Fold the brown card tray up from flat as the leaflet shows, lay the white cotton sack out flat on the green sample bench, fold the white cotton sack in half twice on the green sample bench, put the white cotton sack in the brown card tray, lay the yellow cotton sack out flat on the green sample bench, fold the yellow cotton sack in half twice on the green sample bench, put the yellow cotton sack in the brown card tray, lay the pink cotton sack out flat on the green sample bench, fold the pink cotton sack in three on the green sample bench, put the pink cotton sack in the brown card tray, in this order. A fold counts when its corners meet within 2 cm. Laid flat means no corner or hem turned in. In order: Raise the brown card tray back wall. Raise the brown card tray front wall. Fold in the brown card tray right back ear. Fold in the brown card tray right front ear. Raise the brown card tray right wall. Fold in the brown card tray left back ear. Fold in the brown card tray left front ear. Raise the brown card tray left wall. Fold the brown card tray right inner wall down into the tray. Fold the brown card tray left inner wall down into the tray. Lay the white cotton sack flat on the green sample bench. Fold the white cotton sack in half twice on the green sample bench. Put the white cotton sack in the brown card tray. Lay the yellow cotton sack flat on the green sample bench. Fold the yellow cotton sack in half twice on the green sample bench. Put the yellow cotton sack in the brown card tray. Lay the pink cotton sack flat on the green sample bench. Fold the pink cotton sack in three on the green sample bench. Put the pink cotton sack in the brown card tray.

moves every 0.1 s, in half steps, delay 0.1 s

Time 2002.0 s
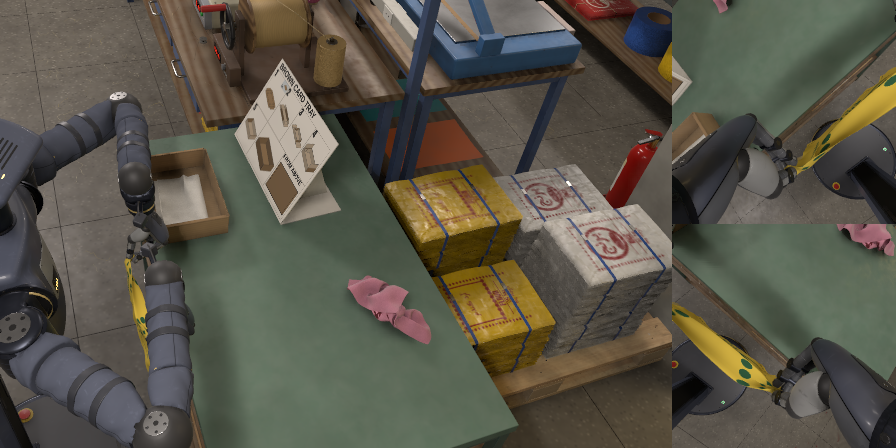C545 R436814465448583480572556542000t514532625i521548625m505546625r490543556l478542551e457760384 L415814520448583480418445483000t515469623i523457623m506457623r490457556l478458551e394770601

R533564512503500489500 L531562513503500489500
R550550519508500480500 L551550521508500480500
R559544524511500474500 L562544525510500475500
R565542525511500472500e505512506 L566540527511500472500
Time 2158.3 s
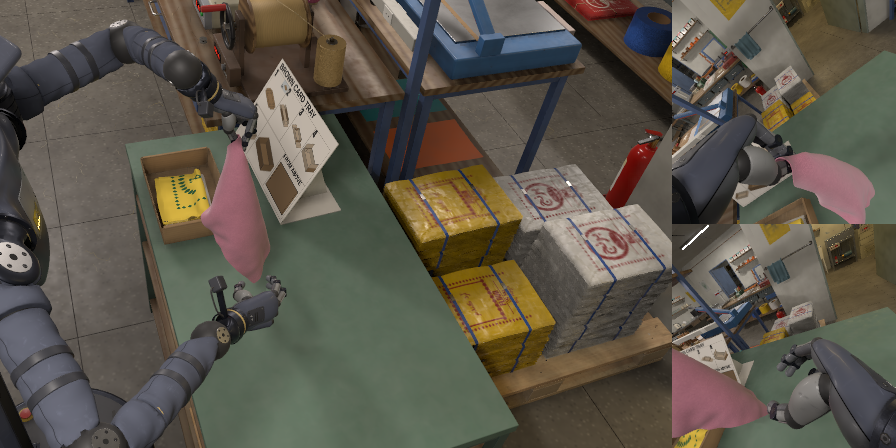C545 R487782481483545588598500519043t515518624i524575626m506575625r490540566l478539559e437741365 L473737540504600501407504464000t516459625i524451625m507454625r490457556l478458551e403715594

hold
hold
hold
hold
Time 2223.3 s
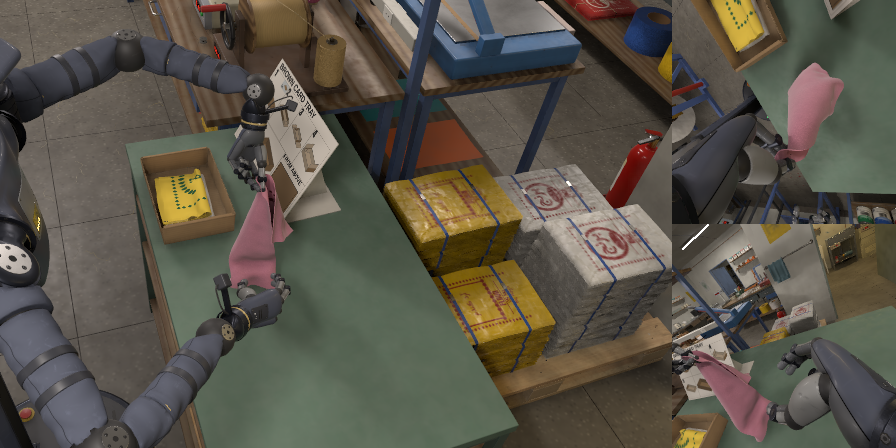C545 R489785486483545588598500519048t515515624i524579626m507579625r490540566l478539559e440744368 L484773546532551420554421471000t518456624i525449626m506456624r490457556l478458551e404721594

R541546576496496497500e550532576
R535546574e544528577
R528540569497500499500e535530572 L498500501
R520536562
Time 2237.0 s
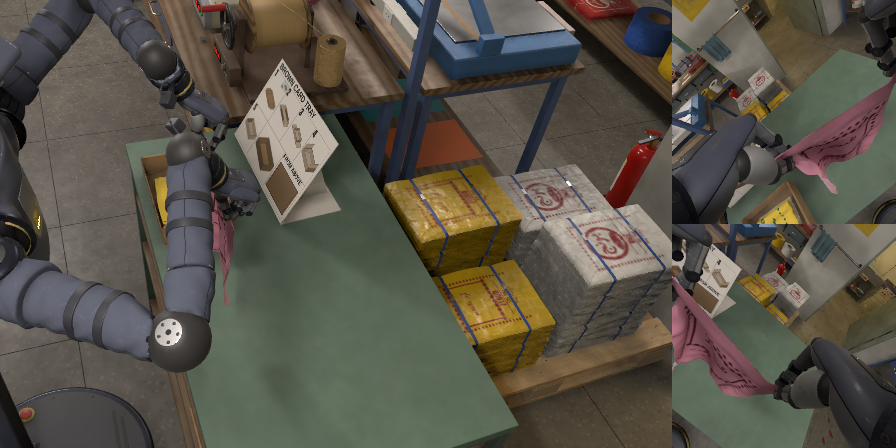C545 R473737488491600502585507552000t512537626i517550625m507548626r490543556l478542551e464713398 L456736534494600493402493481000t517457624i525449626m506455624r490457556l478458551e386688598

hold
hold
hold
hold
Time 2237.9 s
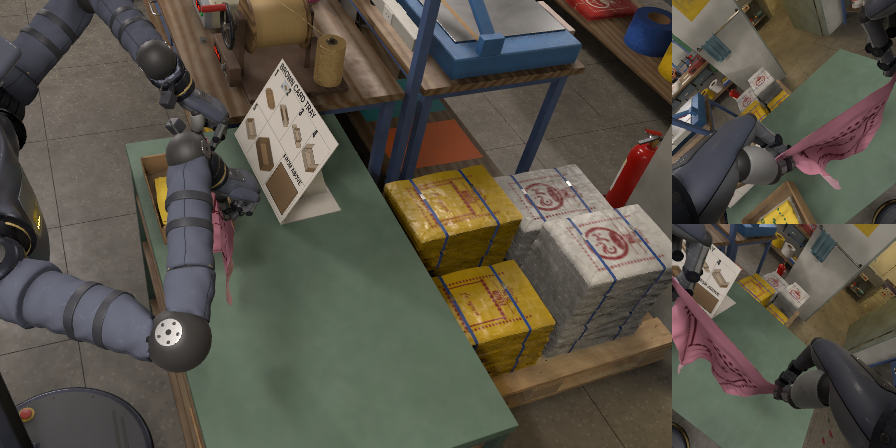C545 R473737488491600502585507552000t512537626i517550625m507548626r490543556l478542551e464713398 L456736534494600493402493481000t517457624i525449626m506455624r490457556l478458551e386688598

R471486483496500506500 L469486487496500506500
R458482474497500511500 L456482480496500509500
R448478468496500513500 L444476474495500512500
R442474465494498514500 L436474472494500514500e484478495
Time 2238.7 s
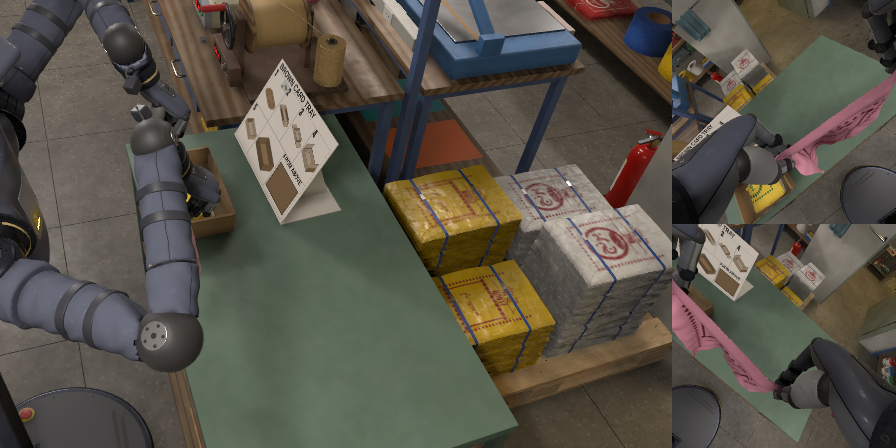C545 R452727477474596496583525550000t513538626i517551625m507548626r490543556l478542551e461708394 L433727524478596486405475481000t517457624i525449626m506455624r490457556l478458551e381682597

R442476474492498515500e484462486 L440476479494500514500
R448480477493500513500 L448480482495500512500
R463486485496500509500 L464484487496502509500
R479490490496500506500 L478490493496500506500
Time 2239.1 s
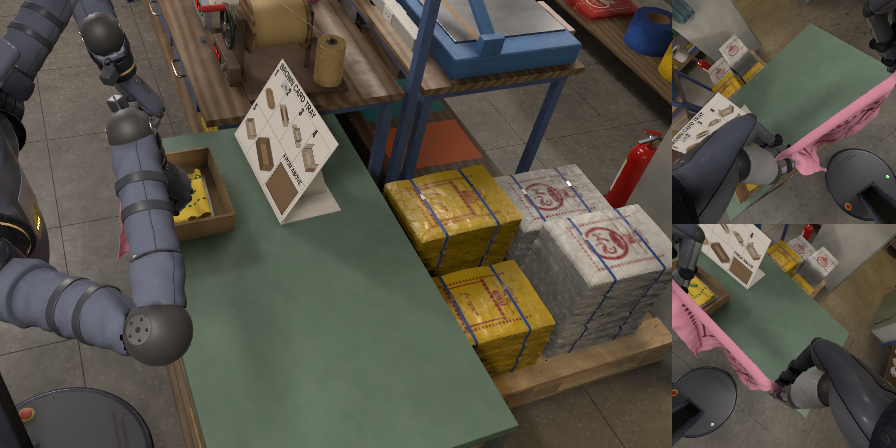C545 R439722472465593492580534549000t513538626i517551625m507548626r490543556l478542551e458701392 L421723519469593482408466482000t517457624i525449626m506455624r490457556l478458551e378679596

R491496496 L490496498497500504500
R499500498499498503500
R499500498
hold
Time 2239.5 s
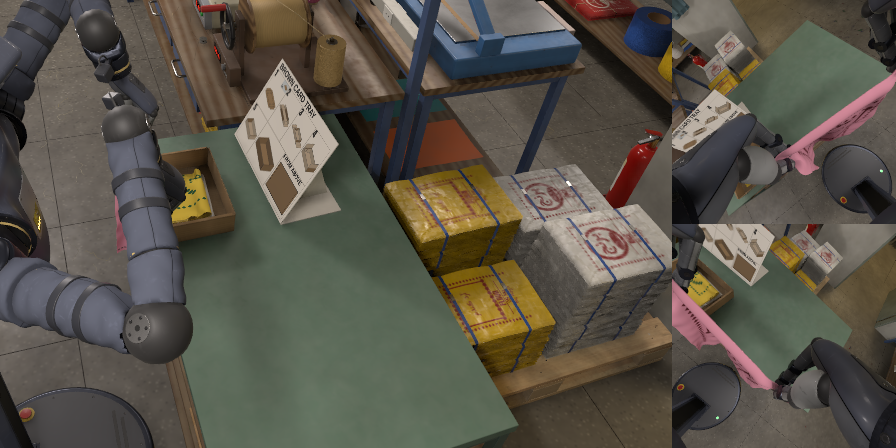C545 R437721471463592491579537549000t513538626i517551625m507548626r490543556l478542551e458700392 L419722519467593481408464483000t517457624i525449626m506455624r490457556l478458551e377679596

hold
R502502499
R502510499e499508498 L501508502e500508500
R502520499e499520498 L501520502e500520500
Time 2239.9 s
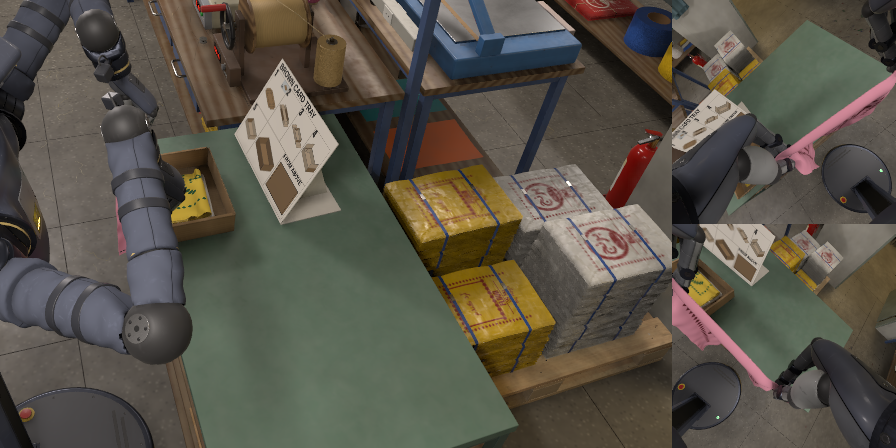C545 R437722471462592491579537549000t513538626i517551625m507548626r490543556l478542551e458700392 L419722518467593481408464483000t517457624i525449626m506455624r490457556l478458551e378679596

R502532499e500532500 L501532502e500532500
R502540499e499540498 L501540502e501540502
R500550500e501546497 L501548502e501544502
R500550500e501546497 L500548500e501544502
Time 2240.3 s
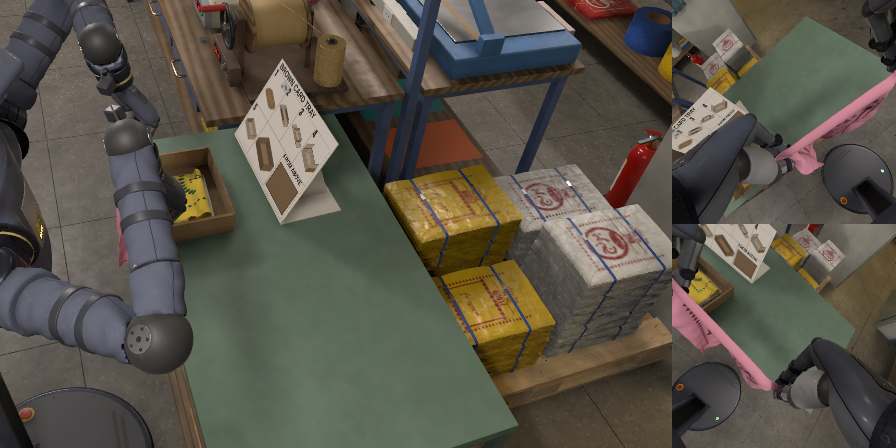C545 R437729471462592491579537549000t513538626i517551625m507548626r490543556l478542551e458706392 L419730518467593481408464483000t517457624i525449626m506455624r490457556l478458551e378685596

R501544497e499542498 L501542502e500542500
R501540497e499540498 L501540502e498540501
R499540498e500540500 L499540503e498540501
R500538500e500540500 L499538503500500500500e498540501
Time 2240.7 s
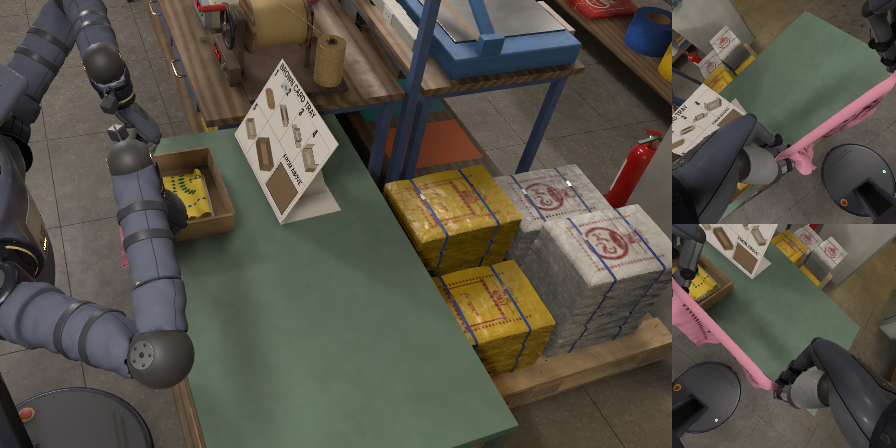C545 R437738471463592491579537549000t513538626i517551625m507548626r490543556l478542551e458715392 L419738518467592481408464483000t517457624i525449626m506455624r490457556l478458551e378694597

R502540499e500540500 L501538502e500542500
R502542499e499542498 L501540502e500542500
R502540499e500542500 L501538502e498542501
R499540498e500542500 L501538502e498542501
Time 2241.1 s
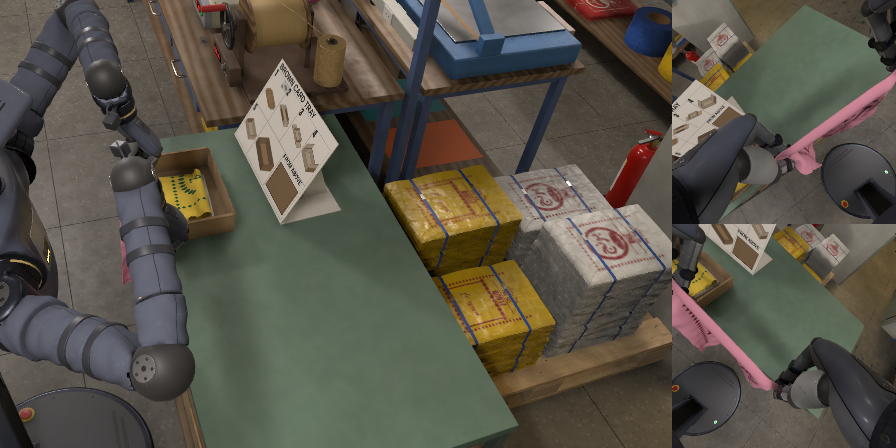C545 R437748471462592491579537549000t513538626i517551625m507548626r490543556l478542551e458724392 L419748518467592482408464483000t517457624i525449626m506455624r490457556l478458551e378702597

R499540498e500542500 L501538502e498542501
R500542500e499542498 L501542502e499544503
R502544499e499544498 L501544502e499544503
R502542499e499542498 L501542502e498542501
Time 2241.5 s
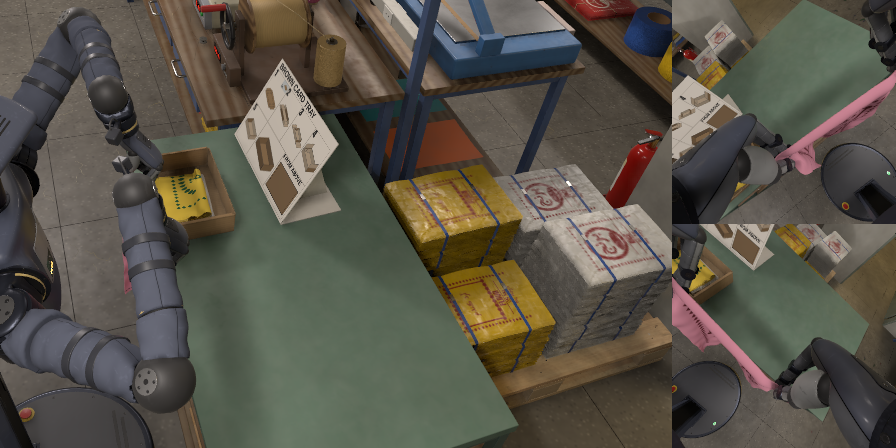C545 R437757471463592491579537549000t513538626i517551625m507548626r490543556l478542551e458733392 L419757518467592482408464483000t517457624i525449626m506455624r490457556l478458551e378711596

R502540499e500542500 L501538502e498542501
R499540498e500542500 L498538501e498542501
R499538498e500540500 L498536501e498542501
R500528500e499534503 L501526502e497538499
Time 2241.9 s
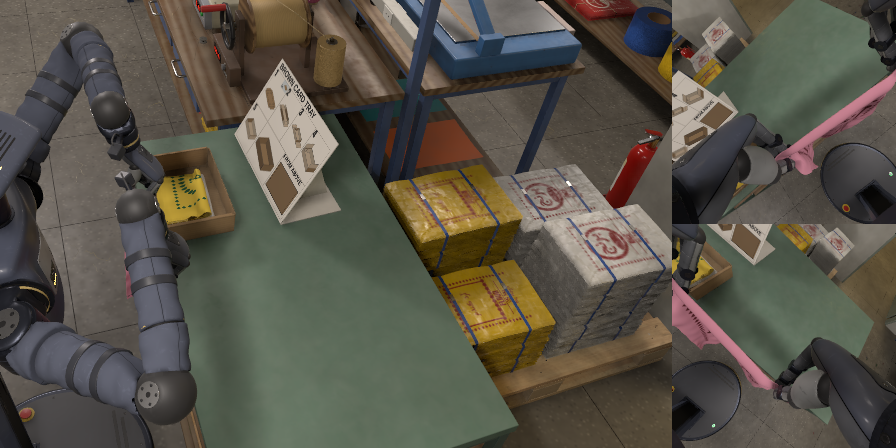C545 R437766471462592491579537549000t513538626i517551625m507548626r490543556l478542551e458742392 L419766518467592482408464483000t517457624i525449626m506455624r490457556l478458551e378721596

R502516499e499522503 L501514502e497524499
hold
hold
hold
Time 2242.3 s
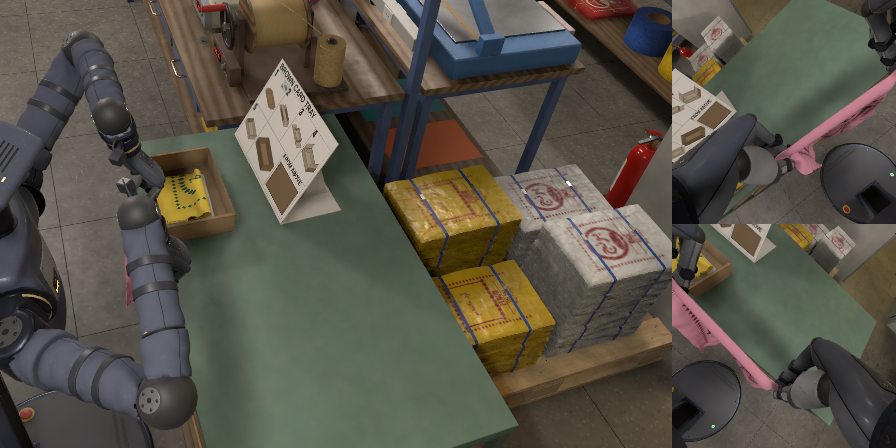C545 R437768471462592491579537549000t513538626i517551625m507548626r490543556l478542551e458747392 L419769518467593482408464483000t517457624i525449626m506455624r490457556l478458551e378726596

L501502502
hold
hold
hold
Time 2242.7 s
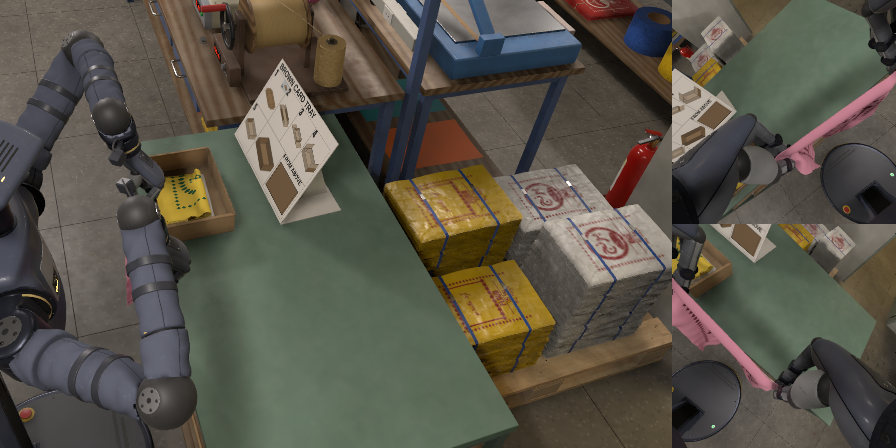C545 R437769471462592491579537549000t513538626i517551625m507548626r490543556l478542551e458747392 L419769518467593482408464483000t517457624i525449626m506455624r490457556l478458551e378726596

hold
hold
hold
hold
hold
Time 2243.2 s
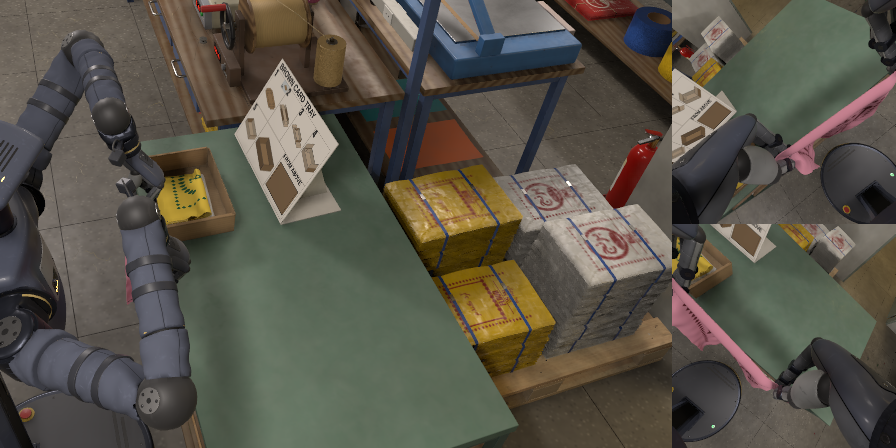C545 R437769471462592491579537549000t513538626i517551625m507548626r490543556l478542551e458747392 L419769518467593482408464483000t517457624i525449626m506455624r490457556l478458551e378726596

hold
R502518499501500497500 L501516502
R503536501 L504536503501500497500
R505558502502500495500 L506556504502500495500
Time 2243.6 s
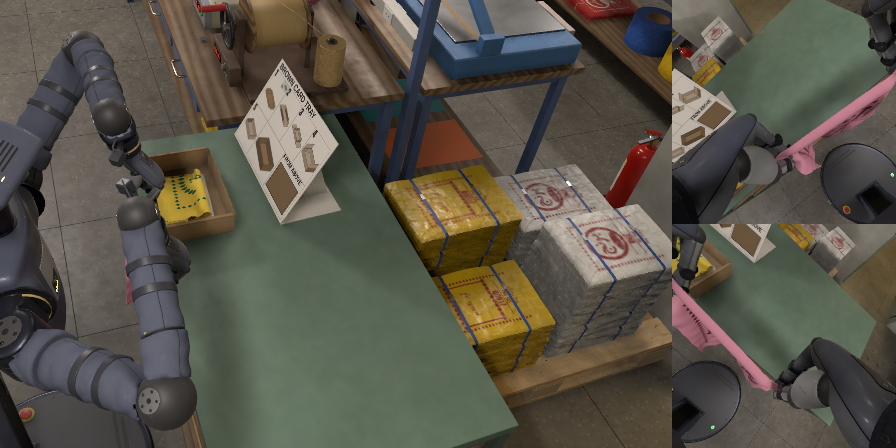C545 R437770471463593491579536549000t513538626i517551625m507548626r490543556l478542551e458747392 L419770518467593482408464483000t517457624i525449626m506455624r490457556l478458551e378726596

R508572503503500492500 L508570503501500493500
R508580503503500492500 L508578503501500493500
R508580503504500494500 L509578504503500492500e514522506
R517572507503500492500 L520572508503500492500e516522505
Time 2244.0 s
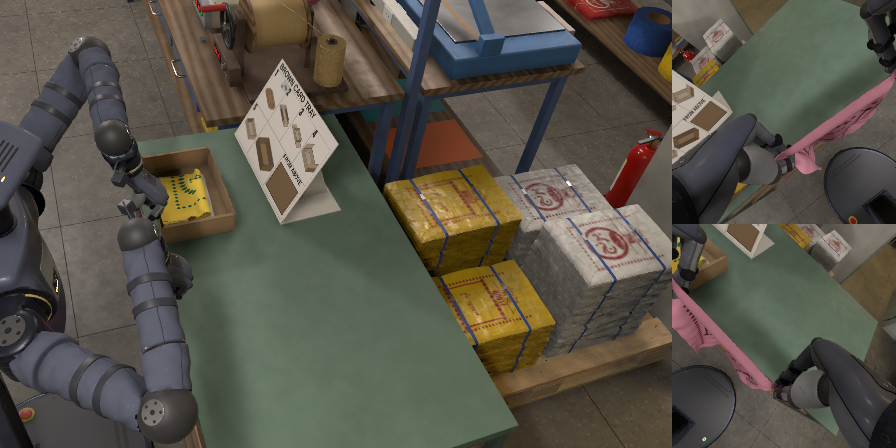C545 R439784472467594493581532549000t513538626i517551625m507548626r490543556l478542551e458754389 L421784519471594483407468483000t517457624i525449626m506455624r490457556l478458551e381731598

R530564510503500489500 L531564511502500490500e518526504
R544558516505500488500 L543558518503500489500
R554552522505500488500 L554552522505500488500
R558548522504500487500 L559548524504500487500
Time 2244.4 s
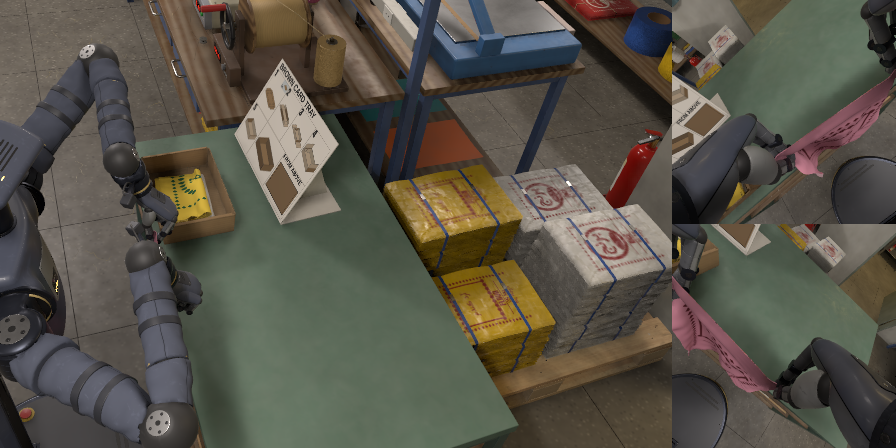C545 R445798474474596495583525550000t513537626i517551625m507548626r490543556l478542551e459762387 L427798521477596486405474482000t517457624i525449626m506455624r490457556l478458551e385736599

R560548521504500487500 L559546524504500487500
R561546523505498488500 L560544525504500487500
R561544523505498488500 L560542525505500488500e516526501
R564540524503500489500e505518509 L563540526503500489500e513522500
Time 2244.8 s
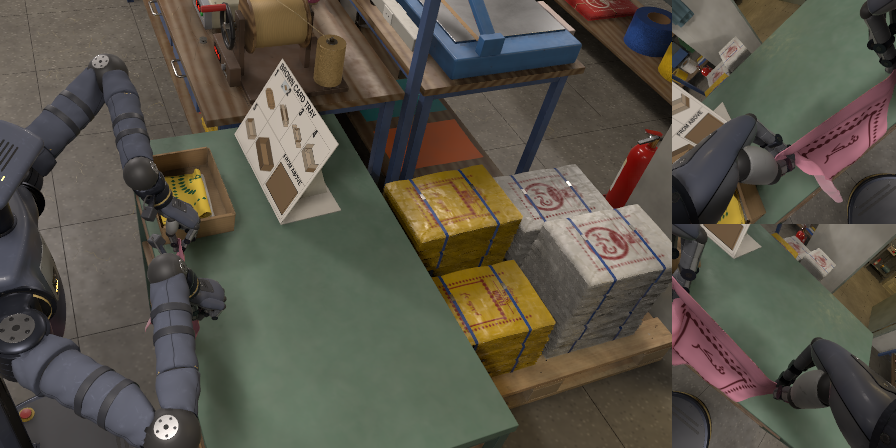C545 R458808479482598498584516551000t513537626i517550625m507548626r490543556l478542551e459769388 L440808526485598489403483481000t517457624i525449626m506455624r490457556l478458551e389743600

R566536525503500492500 L566536527503500492500
R567534526504500494500 L566534529501500493500
R567534526504500494500 L566534529501500493500
R567536526503500492500 L568534528503500492500
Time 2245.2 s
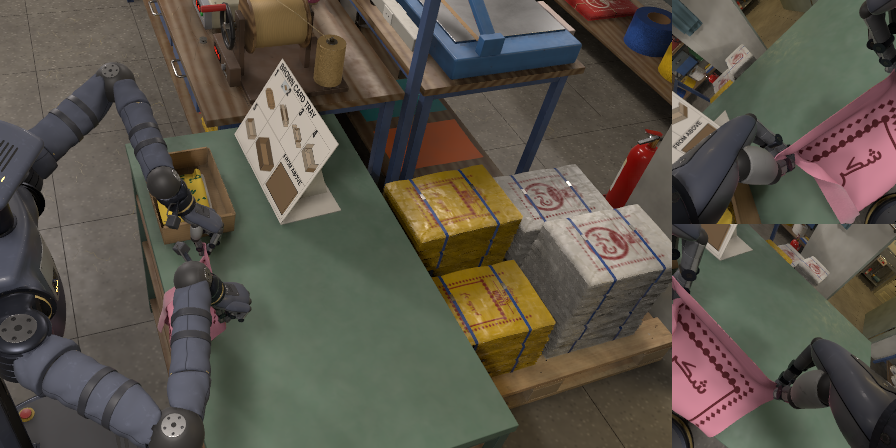C545 R472816485487599501585511551000t513537626i517550625m507548626r490543556l478542551e461773391 L454816532491599491402489481000t517457624i525449626m506455624r490457556l478458551e393748599

R569536525503500492500 L568534528503500492500e521520492
R568534524503500492500 L566534529503500492500e521518489
R568534524503500492500 L566534529503500492500
R567536526 L566534529503500492500
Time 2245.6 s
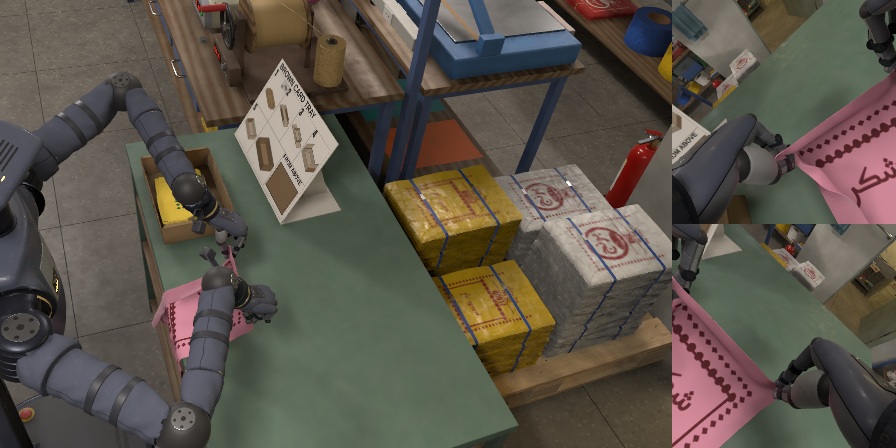C545 R487823490492600502586506552000t513537626i517550625m507548626r490543556l478542551e463777395 L469823537495600493402494481000t517457624i525449626m506455624r490457556l478458551e397753597

R569536525502500495500e510514533 L566534529
R569534525503500492500e509512531 L569534530502500495500
R569530525503500492500e508516534 L568532528503500492500
R569530525503500492500e508518538 L568530528503500492500
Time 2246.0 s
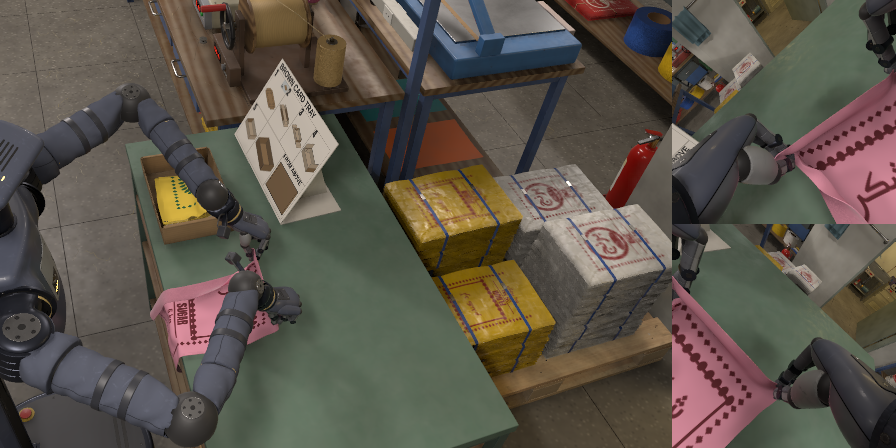C545 R502830496496600504586502552000t513537626i517550625m507548626r490543556l478542551e465780402 L484830543499600494402498481000t517457624i525449626m506455624r490457556l478458551e403758594

R571528524e508510538 L569528530
R571528524502500495500 L569526530502500495500
R572526526502500495500 L570526532504500494500e528526472
R570528527502500495500 L572524531504500494500e532526466
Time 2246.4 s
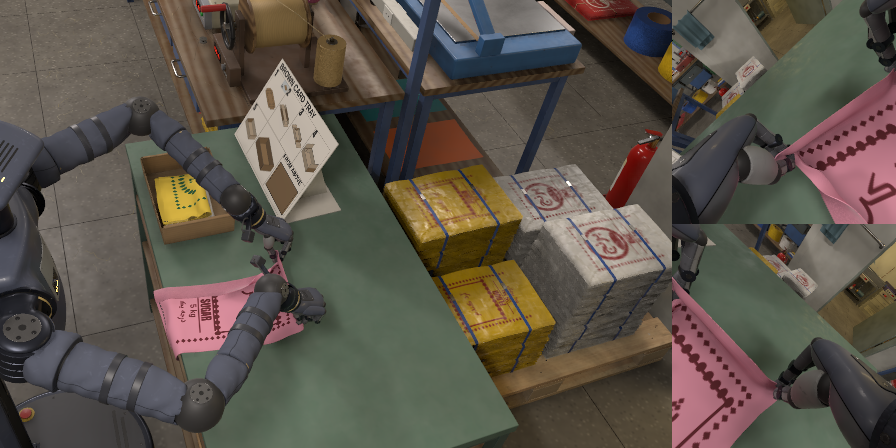C545 R517836502499600505586498552000t513537626i517550625m507548626r490543556l478542551e467783411 L498837548502600495402501481000t517457624i525449626m506455624r490457556l478458551e409764589

R571526524501500493500 L569526530502498495500e531530464
R568526524503500492500 L566528529501500493500e532532461
R564526524503500492500 L563524526503500492500
R549528518503500492500 L548524523504500491500
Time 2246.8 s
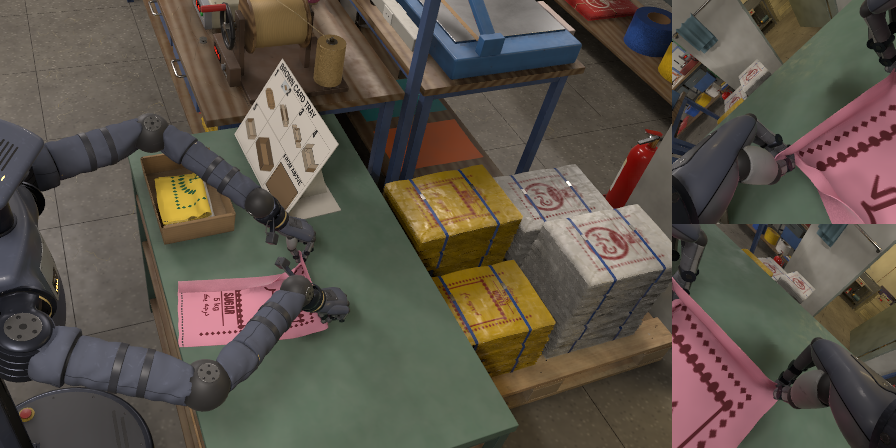C545 R532841508502600507585494552000t513537626i517550625m507548626r490543556l478542551e468786423 L514842554506600496402505481000t517457624i525449626m506456624r490457556l478458551e416770581

R535524511503500489500 L533522517503500489500
R521520505503500489500 L522520511503500489500
R514514502502500490500 L514514506504500491500
R509510500
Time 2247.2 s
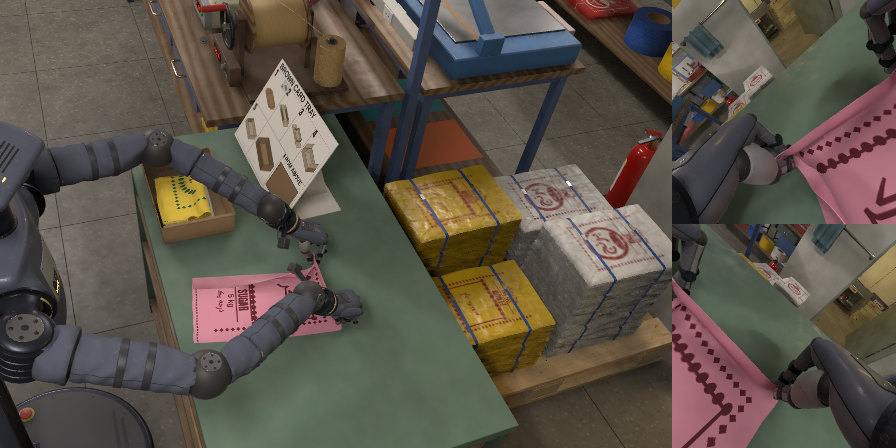C545 R540846511508599509585488552000t513537626i517550625m507548626r490543556l478542551e467789430 L522847558512599498402511481000t517457624i525449626m506456624r490457556l478458551e419776575

L502504504
hold
hold
hold
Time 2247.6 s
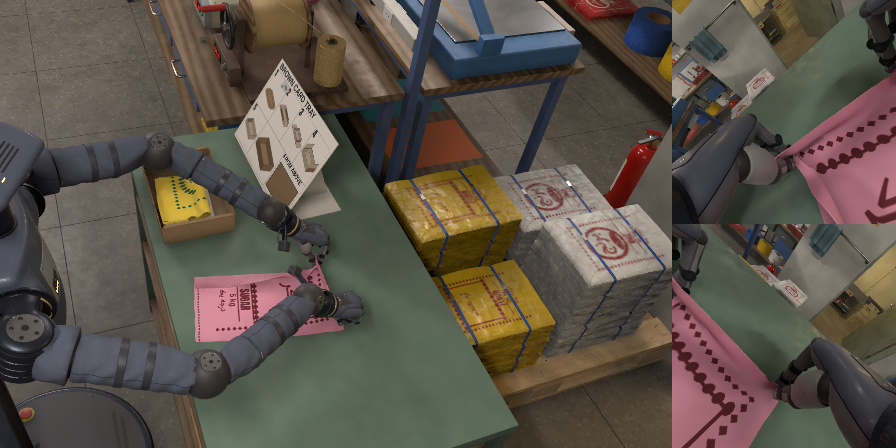C545 R541847511511599509585486552000t513537626i517550625m507548626r490543556l478542551e467790431 L523848558514599500403513481000t517457624i525449626m506456624r490457556l478458551e419777575

Lm498508495
Lt500488494i497505497m499499498r500501502l500501501
Lt498508499i500489500m500483501r500501504l501501503
Lt498522500i500481501m501476502r500502508l501502507
Lt497526501i499481500m500473502r500501505l500501505
Li499485499
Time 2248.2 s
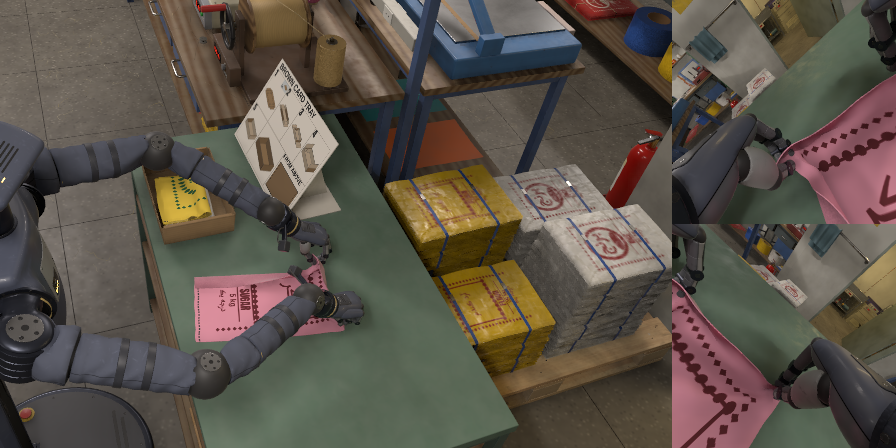C545 R541848511511599509585486551000t513537626i517550625m507548626r490543556l478542551e467790431 L523848558514599500403514481009t516464624i525440626m507441625r490459560l479460554e419777575

Lt500507500i499493499m499493500r500500502l500500502
hold
Lt500499500r500500502
Lr500500502l500500501
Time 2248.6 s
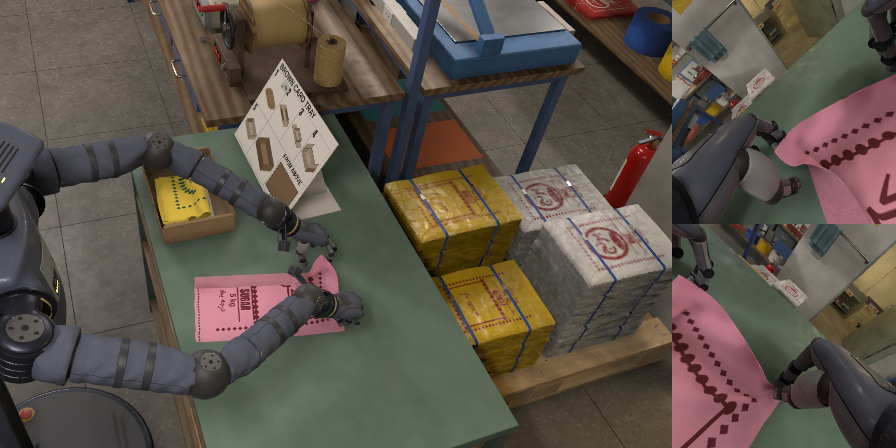C545 R541848511511599509585486552000t513537626i517550625m507548626r490543556l478542551e467790431 L523848558514599500403514481041t515481624i524425626m506425625r490459564l478461558e419777575

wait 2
Ll501500501
L501498502
L503498505
L505500509
L505500509
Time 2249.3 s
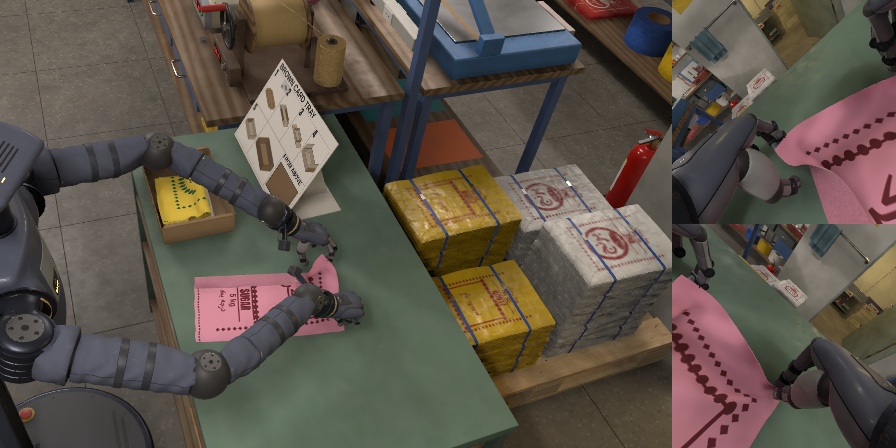C545 R541847511511599509585486552000t513537626i517550625m507548626r490543556l478542551e467790431 L523848559514599500403514481041t515481624i524425626m506425625r490459566l479461560e419777575

L505498511
L505498511
L505496513
L505494515
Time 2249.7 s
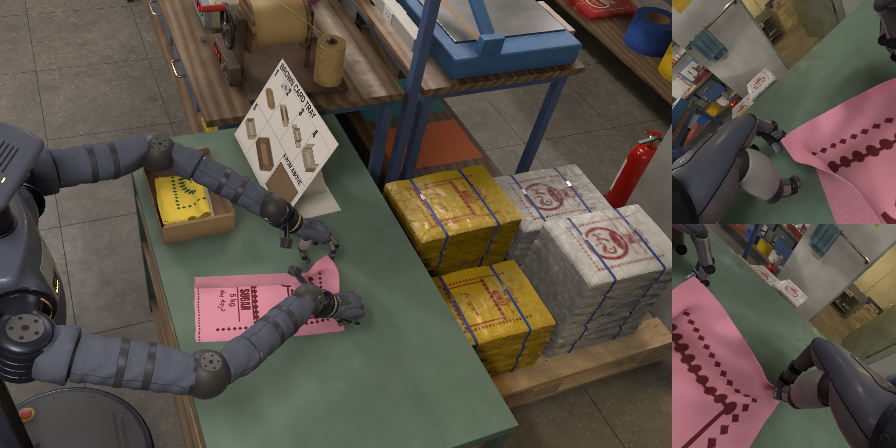C545 R541847511511599509585486552000t513537626i517550625m507548626r490543556l478542551e467790431 L524848561514599500403513481041t515481624i524425626m506425625r490459566l479461560e419778574

L504490516
L500482513
L488456511
L472434507
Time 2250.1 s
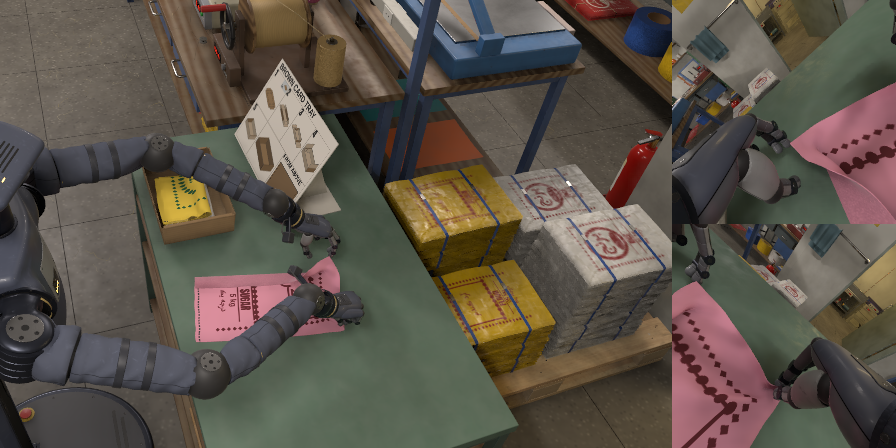C545 R541848511511599509585486552000t513537626i517550625m507548626r490543556l478542551e467790431 L525846564514599500403513481041t515481624i524425626m506425625r490459566l479461560e419778575

Re498500501 L452432498499500507500e468438548
L432442485499500512500e463436546
L420454476499502516500e461444542
L413464470498502519500e461454538
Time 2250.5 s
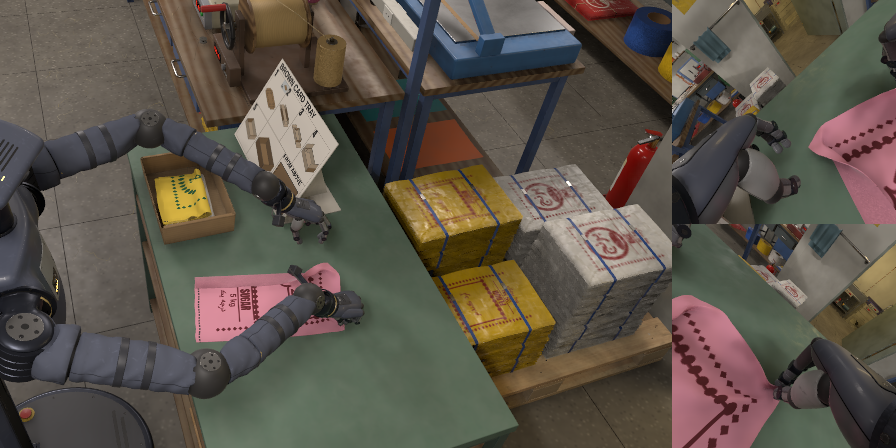C545 R541847511511599509585486552000t513537626i517550625m507548626r490543556l478542551e467790431 L515832564511599500402510481041t515481624i524425626m506425625r490459566l479461560e412765585

L410466469497502520500e463456532
L409468470497502520500
L408468469499504521500
L409468468499504521500
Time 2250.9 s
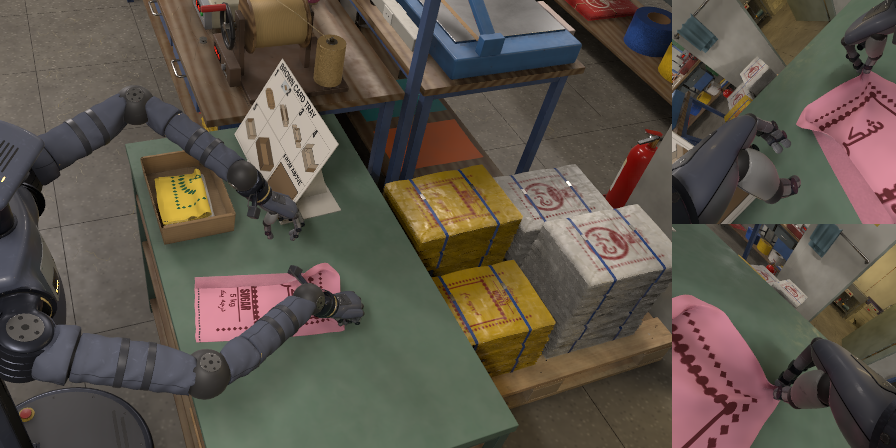C545 R541847511511599509585486552000t513537626i517550625m507548626r490543556l478542551e467790431 L498825558499600498402499482041t515481624i524425626m506425625r490459566l479461560e404756593

L408478466497504517500e465470520
L406488465497504513500
L403494464500506509500
L408498464499506507500
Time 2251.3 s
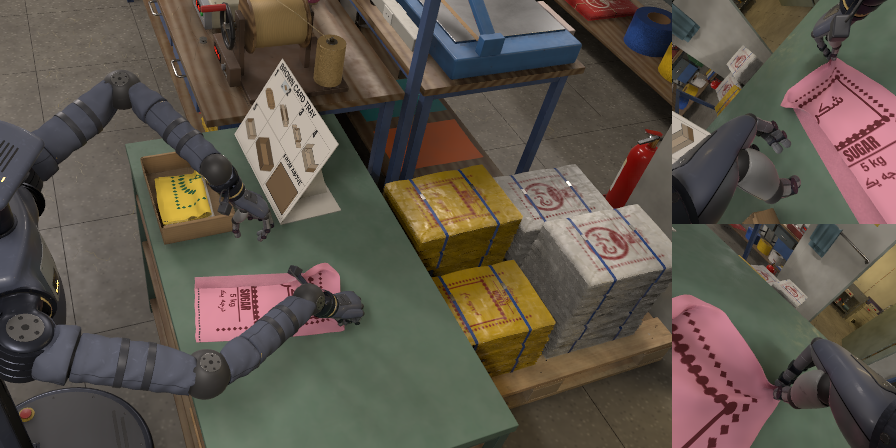C545 R541848511511599509585486552000t513537626i517550625m507548626r490543556l478542551e467790431 L475819550487599498402487485041t515481624i524425626m506425625r490459566l479461560e395750598

L424502469498504505500
L445502476500504504500e482490509
L471502488
hold
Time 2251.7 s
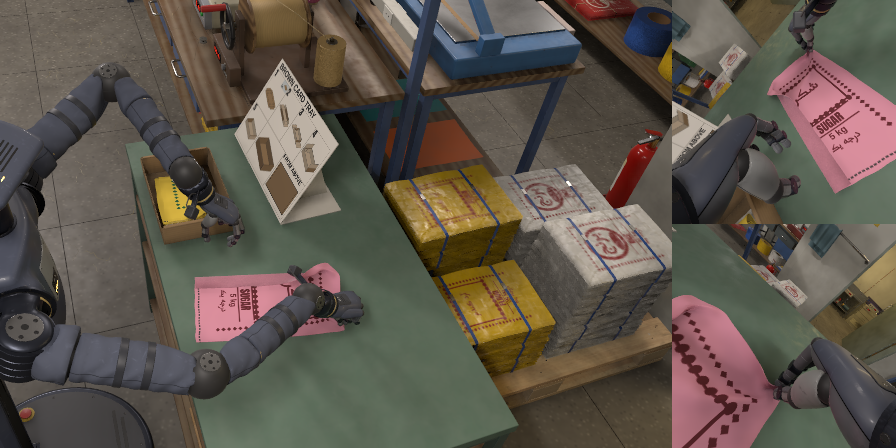C545 R541847511511599509585486552000t513537626i517550625m507548626r490543556l478542551e467790431 L459819544484599498402484489041t515481624i524425626m506425625r490459566l479461560e389748601

hold
hold
L521506496498508496500
L546514494498518492500
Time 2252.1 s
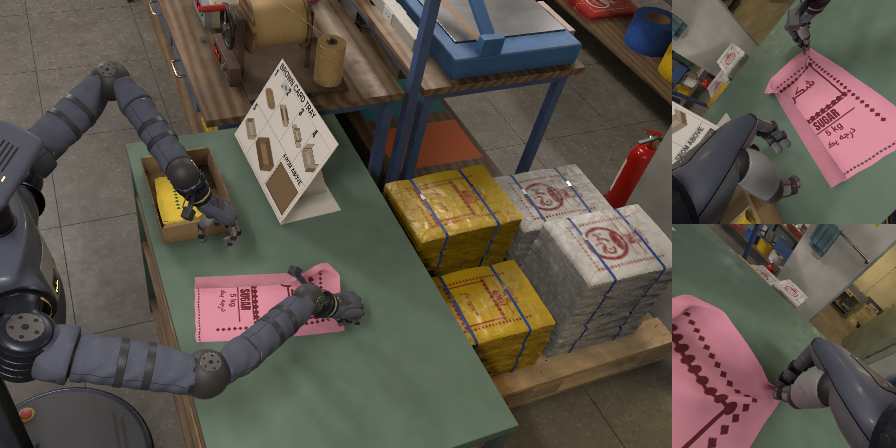C545 R541848511511599509585486552000t513537626i517550625m507548626r490543556l478542551e467790431 L458819544483599498402483489041t515481624i524425626m506425625r490459566l479461560e389748601

L574522491496526488500
L593528489496532484500e538530483
L602532488495536482500e543536478
L602532488497538481500e544542476
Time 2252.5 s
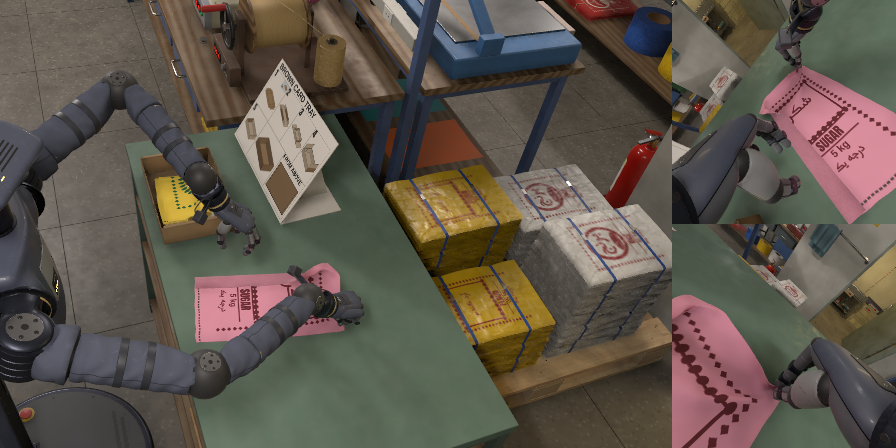C545 R541847511511599509585486552000t513537626i517550625m507548626r490543556l478542551e467790431 L473823542491600499401491508041t515481624i524425626m506425625r490459566l479461560e396753599

L603532490496538479500e547546469
L603532490494536480500
L603534490495532482500
L602538488496528484500
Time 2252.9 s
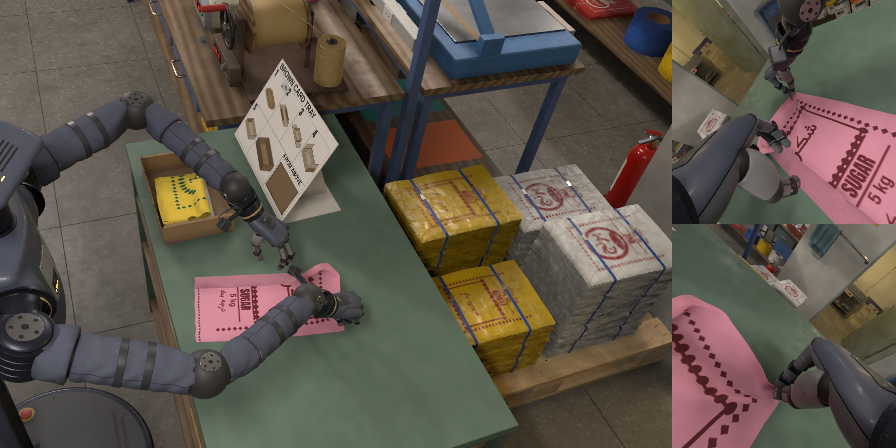C545 R541847511511599509585486552000t513537626i517550625m507548626r490543556l478542551e467790431 L495830539503600496407504535041t515481624i524425626m506425625r490459566l479461560e406763592

L596546487499518489500
L589554486499508494500
L566554489
L542548494
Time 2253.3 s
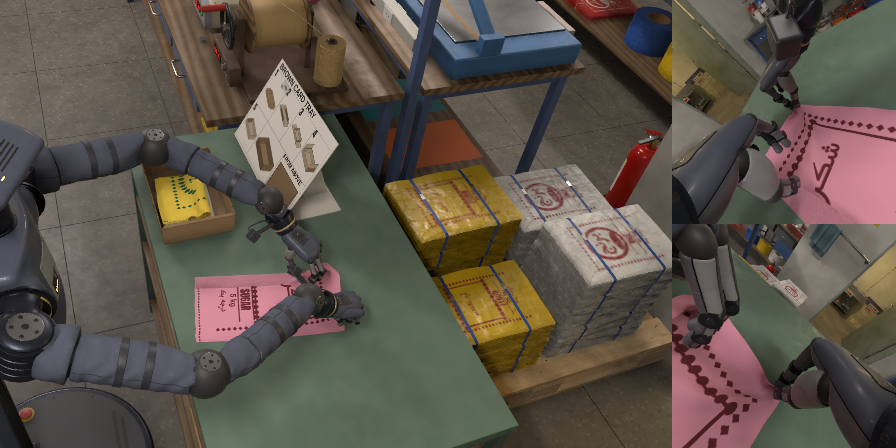C545 R541848511511599509585486552000t513537626i517550625m507548626r490543556l478542551e467790431 L517840536509599494413511548041t515481624i524425626m506425625r490459566l479461560e418780576

L518538504
L501530511
L493516522
L488506529
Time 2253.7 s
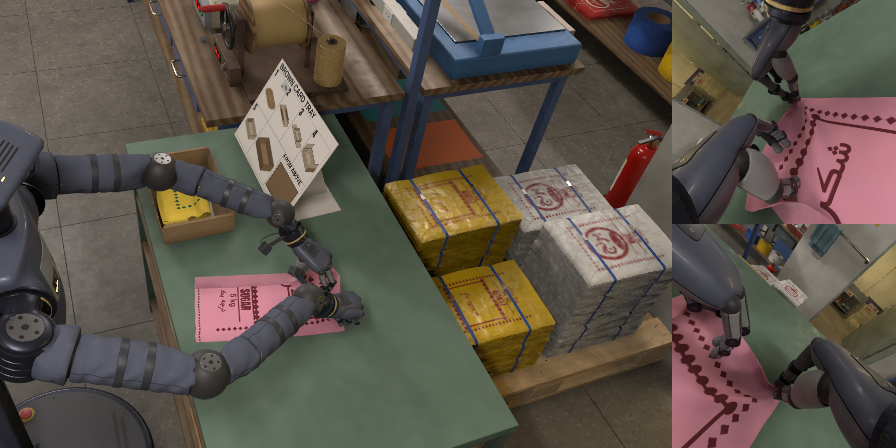C545 R541848511511599509585486552000t513537626i517550625m507548626r490543556l478542551e467790431 L522849537510599493413512548041t515481624i524425626m506425625r490459566l479461560e421787567

L484502531e486494530
L482502531
L485500532
L484500531
